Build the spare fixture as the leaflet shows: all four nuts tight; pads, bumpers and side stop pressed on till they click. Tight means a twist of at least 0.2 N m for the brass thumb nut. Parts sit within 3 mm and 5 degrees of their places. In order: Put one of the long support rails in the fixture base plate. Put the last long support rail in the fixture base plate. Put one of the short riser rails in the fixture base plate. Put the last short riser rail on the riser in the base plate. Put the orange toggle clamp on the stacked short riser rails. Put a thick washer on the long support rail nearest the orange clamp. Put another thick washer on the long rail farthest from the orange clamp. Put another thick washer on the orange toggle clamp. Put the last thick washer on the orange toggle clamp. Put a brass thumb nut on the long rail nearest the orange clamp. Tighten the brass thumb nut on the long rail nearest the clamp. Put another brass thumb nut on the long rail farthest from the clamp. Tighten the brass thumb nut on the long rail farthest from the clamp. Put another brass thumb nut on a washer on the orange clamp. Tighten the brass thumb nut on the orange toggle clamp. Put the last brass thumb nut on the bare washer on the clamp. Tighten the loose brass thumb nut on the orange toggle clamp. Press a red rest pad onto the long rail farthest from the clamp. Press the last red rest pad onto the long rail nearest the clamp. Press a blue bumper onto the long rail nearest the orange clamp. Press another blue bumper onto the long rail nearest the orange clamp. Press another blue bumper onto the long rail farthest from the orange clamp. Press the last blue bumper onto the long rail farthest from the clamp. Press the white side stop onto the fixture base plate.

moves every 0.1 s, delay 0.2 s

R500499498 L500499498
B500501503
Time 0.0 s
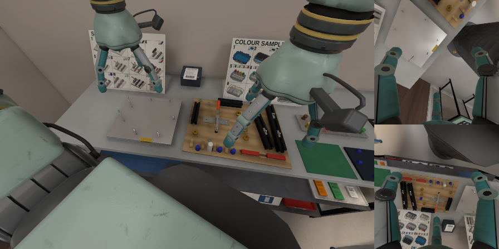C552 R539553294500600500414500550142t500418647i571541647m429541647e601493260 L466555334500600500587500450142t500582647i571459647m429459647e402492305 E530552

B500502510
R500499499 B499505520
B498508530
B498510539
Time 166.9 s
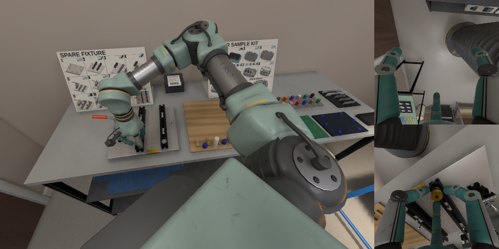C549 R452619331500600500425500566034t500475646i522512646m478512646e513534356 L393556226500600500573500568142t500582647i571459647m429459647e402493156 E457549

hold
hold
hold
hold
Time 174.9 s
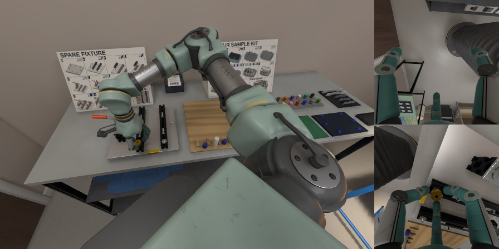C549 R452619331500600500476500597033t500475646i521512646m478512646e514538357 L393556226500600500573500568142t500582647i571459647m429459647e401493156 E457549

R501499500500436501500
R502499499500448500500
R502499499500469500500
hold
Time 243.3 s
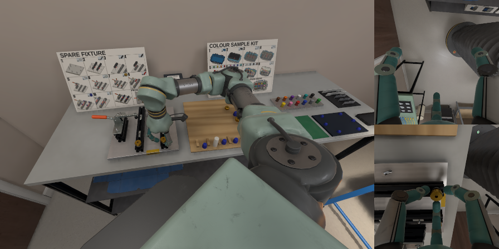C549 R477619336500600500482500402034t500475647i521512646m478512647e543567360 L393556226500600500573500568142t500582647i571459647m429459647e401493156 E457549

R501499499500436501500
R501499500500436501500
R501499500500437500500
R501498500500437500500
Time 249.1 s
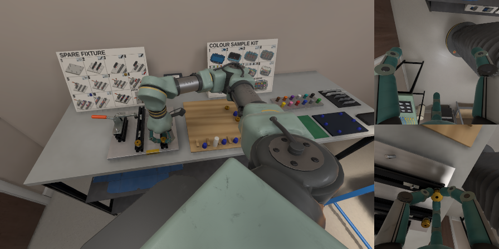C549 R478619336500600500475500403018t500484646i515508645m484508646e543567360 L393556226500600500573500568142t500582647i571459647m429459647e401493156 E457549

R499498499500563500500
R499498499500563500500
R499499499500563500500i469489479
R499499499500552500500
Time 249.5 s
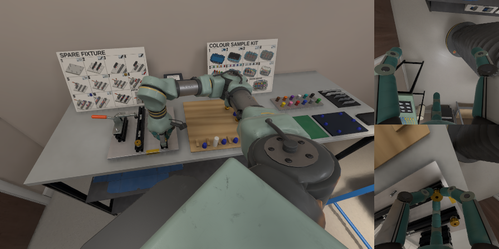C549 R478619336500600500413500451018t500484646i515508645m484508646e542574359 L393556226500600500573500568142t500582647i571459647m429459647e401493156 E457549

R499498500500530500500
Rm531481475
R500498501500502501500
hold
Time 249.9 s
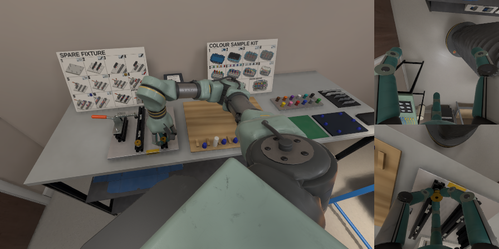C549 R478619335501600499400501495018t500484646i514509645m483508646e542577358 L393556226500600500573500568142t500582647i571459647m429459647e401493156 E457549

Rm532482475
hold
Rt500513494i484493492m518490490
Rt500499500i499500500m500499500
Rt500499500i501501500m499500500
Rt500498500i502501500m498501500
R500499500t500497499i502502499m497502499
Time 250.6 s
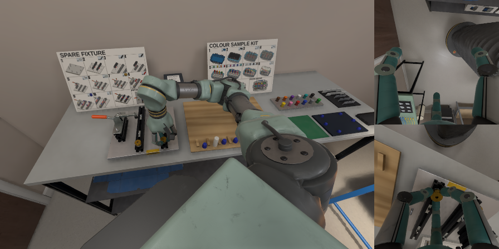C549 R478619335500600499400500496022t500482647i516509646m482508647e542578358 L393556226500600500573500568142t500582647i571459647m429459647e401493156 E457549

Rt500495500i504503500m496503500
Rt500494500i505503500m497503500
Rt500496500
R501499499i502500500m500501500
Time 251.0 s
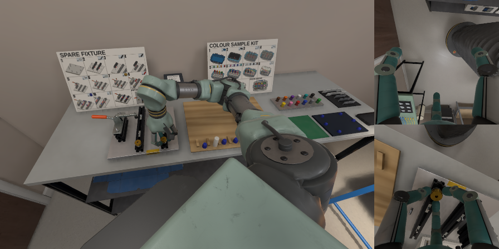C549 R478619336500600499400500496031t500477647i520512646m478511647e542578358 L393556226500600500573500568142t500582647i571459647m429459647e401493156 E457549

hold
R501499500500488500500
R501499500500467500500
R501499500501448500500
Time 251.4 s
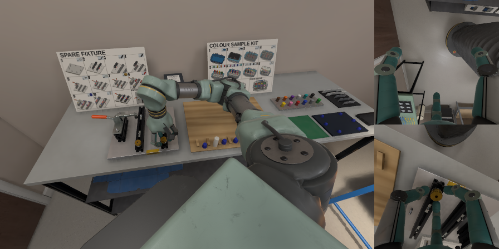C549 R478619335500600499400500492034t500475646i522512646m478512647e542577358 L393556226500600500573500568142t500582647i571459647m429459647e401493156 E457549

R501499499500439500500
R501499499500437500500
R501498499500437500500
R501498499500437500500
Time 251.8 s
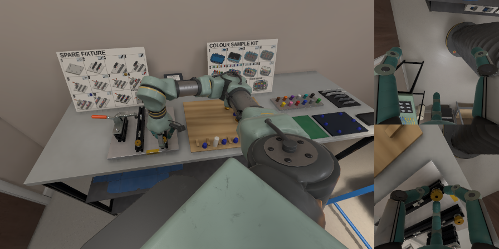C549 R478619336500600500423500437034t500475646i522512646m478512647e542573359 L393556226500600500573500568142t500582647i571459647m429459647e401493156 E457549

R501498499500437500500
R501499500500437500500
R501499500500437500500
R501499499500437500500
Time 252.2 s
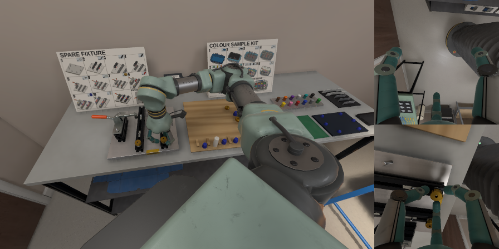C549 R477619335501600500491500400034t500475646i522512646m478512647e543566360 L393556226500600500573500568142t500582647i571459647m429459647e401493156 E457549

R501499499500437500500
R501499499500437500500
R501499500499437500500
R501498500499437500500
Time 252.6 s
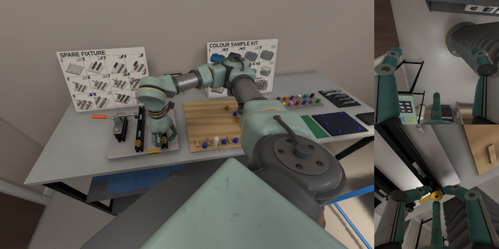C549 R477619335500600500573500432034t500475646i522512646m478512647e542558361 L393556226500600500573500568142t500582647i571459647m429459647e401493156 E457549

R501498500500437501500
R501498499500436501500
R501499499500436500500
R501499500500437500500
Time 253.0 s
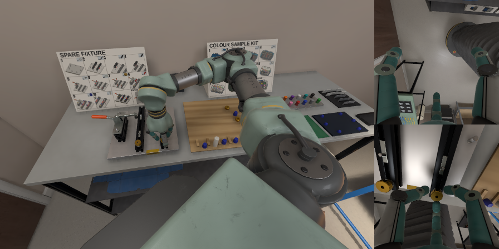C549 R477619335500600500600500505034t500475646i522512646m478512647e542553362 L393556226500600500573500568142t500582647i571459647m429459647e401493156 E457549

R501499500500437500500
R501499500500437500500
R501499499500437500500
R500498499500437500500
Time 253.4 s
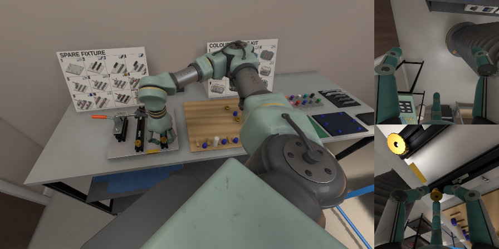C549 R478619335500600500566500575034t500475646i522512646m478512647e542548362 L393556226500600500573500568142t500582647i571459647m429459647e401493156 E457549

R500498499500436500500
R501499499500436500500
R501499499500437500500
R501499500500437500500
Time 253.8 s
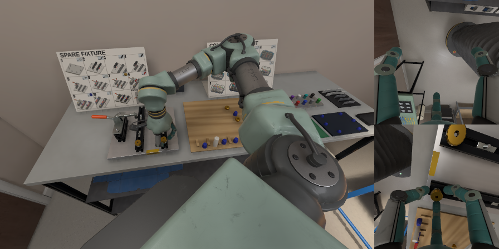C549 R477619335500600500501500600034t500475646i522512646m478512647e540544362 L393556226500600500573500568142t500582647i571459647m429459647e401493156 E457549

R501499500499437500500
R501499500499449500500
R501499499500470500500
R501498499
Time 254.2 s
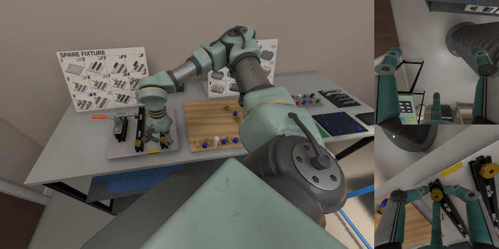C549 R478619335500600500430500571034t500475646i522512646m478512647e540540361 L393556226500600500573500568142t500582647i571459647m429459647e401493156 E457549

hold
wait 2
Rt500504500i497498500m504498500
hold
Rt500504500i497498500m504498500
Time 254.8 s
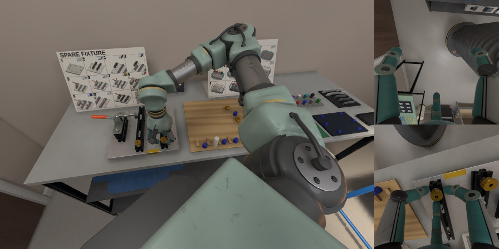C549 R478619335500600500419500558034t500475646i522512646m478512647e539538361 L393556226500600500573500568142t500582647i571459647m429459647e401493156 E457549

Rt500504500i497498500m504498500
Rt500504500i497498500m504498500
Rt500502500i497498500m505498500
R501499500500512500500t500499500i496498501m500500499
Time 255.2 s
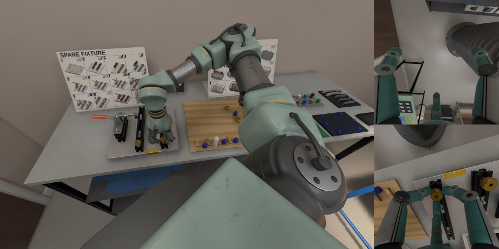C549 R478619335500600500419500558025t500480646i518510646m483510647e539538361 L393556226500600500573500568142t500582647i571459647m429459647e401493156 E457549

R501500500500533500500t500501500i500501500m502499499
R501500499500551500500t500511495i488494493m514492492
R501499499500560501500t500519491i478488486m523486486
R501499500500563501500t500518491i477488486m524485485
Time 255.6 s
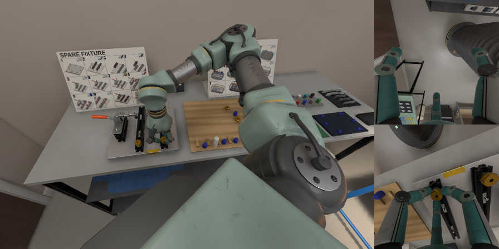C549 R478619335500600500429500570023t500480647i517509647m484510647e539539361 L393556226500600500573500568142t500582647i571459647m429459647e401493156 E457549

R501498500500564500500t500520490i475488484m526483482
R501498499500564500500t500522488i472487481m528482479
R501498499500563500500t500524485i469487478m530480476
R501498500500563500500t500524486
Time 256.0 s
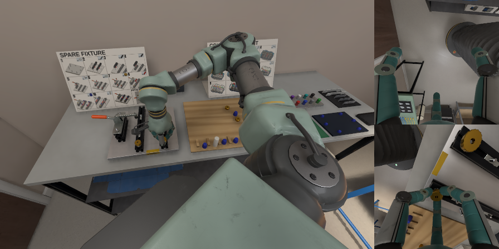C549 R478619335500600500509500600018t500483646i516506646m486510646e541545361 L393556226500600500573500568142t500582647i571459647m429459647e401493156 E457549

R501498500500563500500
R501498500501563500500
R501498500501563500500
R502498499500564500500
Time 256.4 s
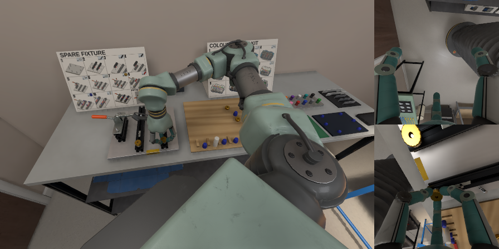C549 R478620335500600500571500571018t500483646i516506645m486510646e542549362 L393556226500600500573500568142t500582647i571459647m429459647e401493156 E457549

R502498499500564500500i469488479m530479476
R502498499500563500500
R502498499500563500500
R501498499500563500500
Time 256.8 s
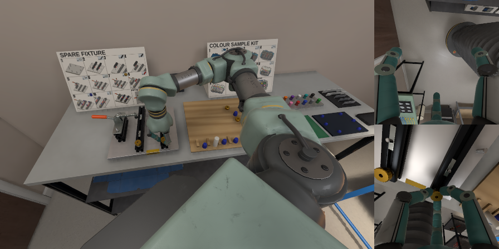C549 R478620335500600500600500498018t500483646i516506645m486510646e543555361 L393556226500600500573500568142t500582647i571459647m429459647e401493156 E457549

R501498499500564500500
R501498499500563500500i469489479m530479476
R501498499500563500500t500521488i471491482m527480479
R501498499500563499500t500516492i477495488m522483485
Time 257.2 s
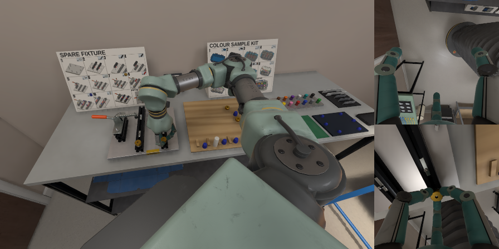C549 R478620335500600499560500420018t500483646i516507645m486510646e544562361 L393556226500600500573500568142t500582647i571459647m429459647e401493156 E457549

R501498499500564499500m522483484
R500498499500556500500
R501498499501543500500i476494487
R501498499500531500500t500519490i473492484m525480481
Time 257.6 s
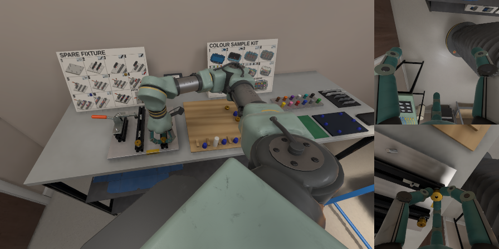C549 R478620335500600499485499401019t500483646i516507646m486510646e543568360 L393556226500600500573500568142t500582647i571459647m429459647e401493156 E457549

R501498499500525500500t500522488i470491481m527478478
R501498499500524500500t500524486i468489478m528476475
R502498499500524500500i471485479
R502498499500524500500
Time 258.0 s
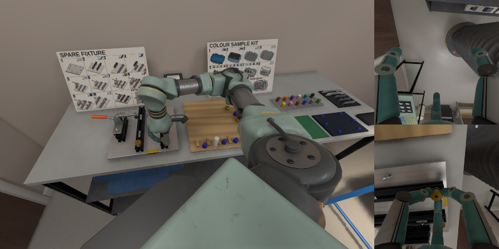C549 R478620335500600500451499413018t500483646i513510646m488511646e543570359 L393556226500600500573500568142t500582647i571459647m429459647e401493156 E457549

R502498499500524500500i472484480m526475476
R502498499500524500500
R502498499500524500500
R502498499500524500500t500525485m524474476
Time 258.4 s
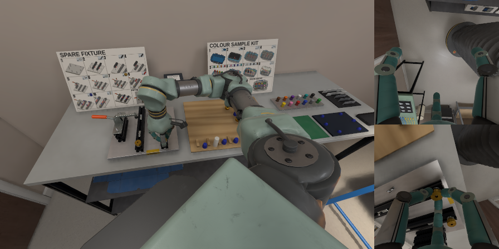C549 R478620335500600500425500434017t500483646i514510645m489512646e543573359 L393556226500600500573500568142t500582647i571459647m429459647e402493155 E457549

R502498499500524500500
R502498499500524500500i470486479m523472476
R502498498499524500500
R502498498499525500500
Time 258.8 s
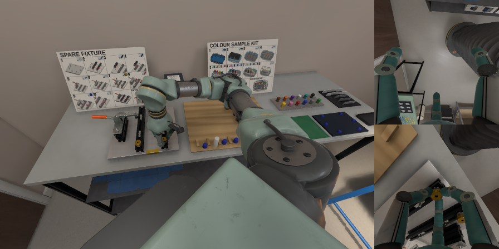C549 R478620335500600500410500456018t500482646i515509646m490512645e543575358 L393556226500600500573500568142t500582647i571459647m429459647e402493155 E457549

R503498498500525500500m521471476
R503498498500520500500
R502498498500512500500t501526485i469489480m520469477
hold
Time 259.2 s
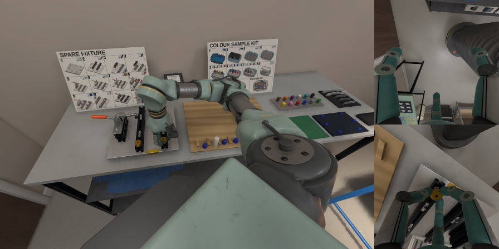C549 R478620335500600500401500488018t500482646i516507646m491513645e542578357 L393556226500600500573500568142t500582647i571459647m429459647e402493155 E457549

Rt501526485i469490480m519468476
hold
Rt501526485m519467476
Rt501514493i484494492m514483488
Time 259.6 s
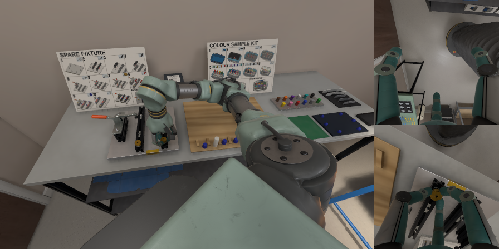C549 R478620335500600500400500494018t500481646i515507646m491513645e542578357 L393556226500600500573500568142t500582647i571459647m429459647e402493155 E457549

Rt500501500i501500500m501500500
Rt500498500i503501501m500501500
Rt500497500i504502501m499500500
Rt500497499i503502500m498500499
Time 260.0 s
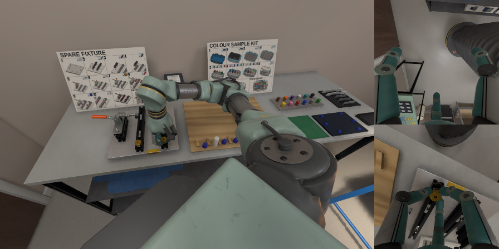C549 R478619335500600500400500495021t500480647i516507646m490515646e542578358 L393556226500600500573500568142t500582647i571459647m429459647e402493156 E457549

Rt500495500i504503500m492500500
Rt500497500i503503500m491500500
Ri502503500m491498500
R503494500500499500500m495497500
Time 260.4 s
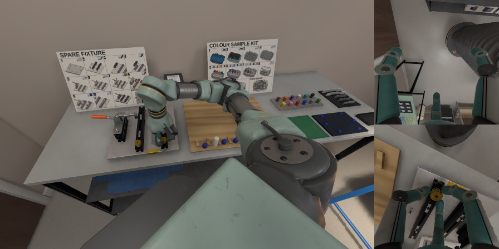C549 R478619335500600500400500495030t500476646i520510646m485516646e542578357 L393556226500600500573500568142t500582647i571459647m429459647e401493156 E457549

R507486502500496500500
R516479506500493500500m499499501
R527476511500490500500
R540478516500488500500t500498500i502501500m499500500
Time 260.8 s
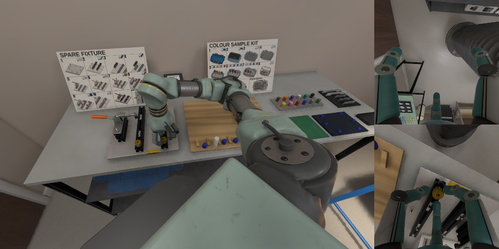C549 R480616336500600500400500491034t500475646i521512646m478513646e544575358 L393556226500600500573500568142t500582647i571459647m429459647e401493156 E457549

R551482521500486500500m499500500
R557487524500486500500
R560492525500486500500
R560495526500486500500
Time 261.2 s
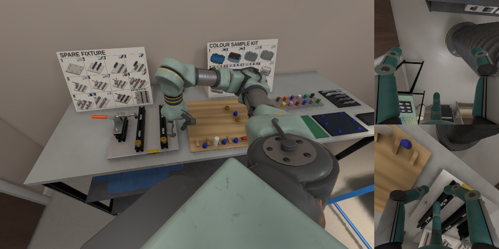C549 R494609343500600500403500476036t500473646i523513646m477513646e557569358 L393556226500600500573500568142t500582647i571459647m429459647e401493156 E457549

R561498526500486500500
R560500526500486499500
R560502526500487499500
R559504526501487500500
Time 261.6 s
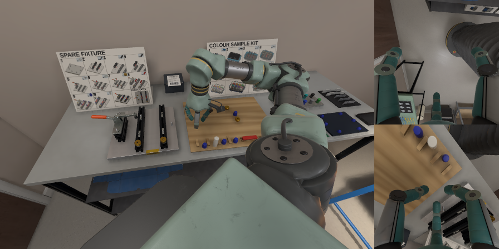C549 R518608354500600499409499458037t500473646i523513646m477513647e588559347 L393556226500600500573500568142t500582647i571459647m429459647e401493156 E457549

R559505526501486500500
R559507525500486500500
R559508525500486500500
R557510524500487500500e523482474
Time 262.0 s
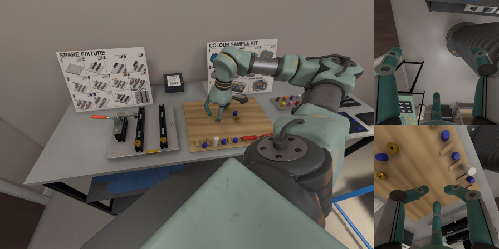C549 R539611364500600499418499442037t500473646i523513646m477513647e604548335 L393556226500600500573500568142t500582647i571459647m429459647e401493156 E457549

R552511523501487500500
R545512519501488500500
R538513515501489499500
R528514511501490499500
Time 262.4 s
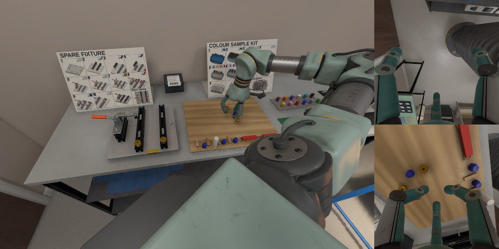C549 R557615372499600499427499431037t500473646i523513646m477513647e610543328 L393556226500600500573500568142t500582647i571459647m429459647e401493156 E457549

R518513507501492499500
R510510503500495500500
R504505500500497500500
R501501499
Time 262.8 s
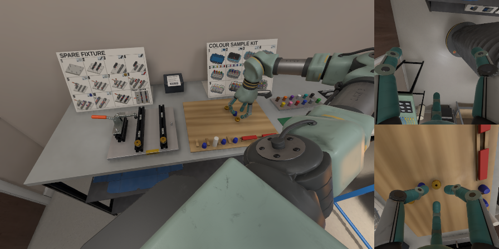C549 R567620376500600500436500423037t500473646i523513646m477513647e611541325 L393556226500600500573500568142t500582647i571459647m429459647e400493156 E457549

hold
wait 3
R499498498
hold
hold
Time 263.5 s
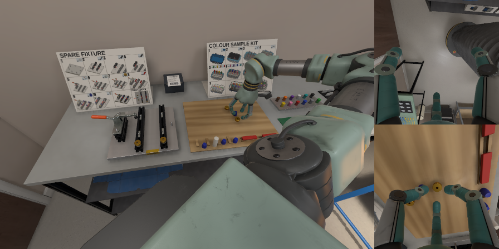C549 R567621376500600500438500422037t500473646i523513646m477513647e611541325 L393556226500600500573500568142t500582647i571459647m429459647e401493156 E457549

hold
R500504499
R500510499
R500516498
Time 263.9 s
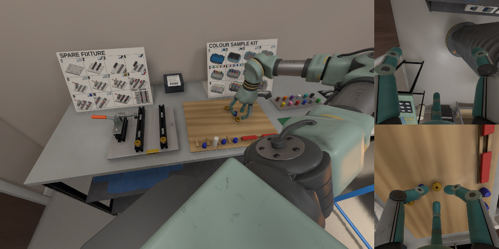C549 R567621376500600500438500422037t500473646i523513646m477513647e611541325 L393556226500600500573500568142t500582647i571459647m429459647e401493156 E457549

R500518498
R500516498
R500513499
R500508499
